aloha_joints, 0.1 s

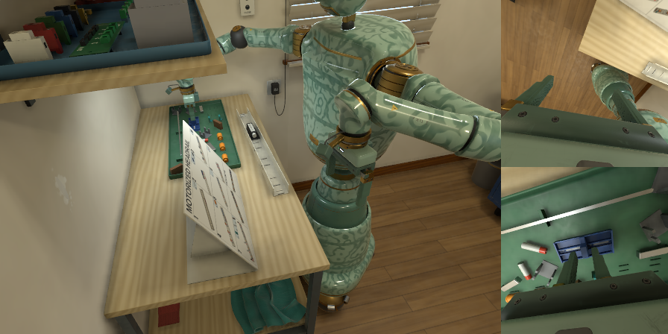R joints 96 60 -114 68 122 -79 40, 508 -498 54, 0 0 -100, -19 -98 0, 27. L joints 107 91 -84 133 146 -128 89, 310 384 247, 0 1 -100, 0 -100 -1, 110. Torso joints 345. Base. Camera 691 818 735, -26 -75 -61, -93 37 -6
[1.861, 1.583, -1.469, 2.317, 2.547, -2.227, 1.545, 1.00, 1.673, 1.052, -1.990, 1.194, 2.126, -1.383, 0.690, 0.25, 0.345, 0.000, 0.000, 0.000]

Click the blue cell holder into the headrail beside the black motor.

[1.861, 1.583, -1.469, 2.317, 2.547, -2.227, 1.545, 1.00, 1.620, 1.035, -1.982, 1.169, 2.107, -1.325, 0.666, 0.25, 0.345, 0.000, 0.000, 0.000]
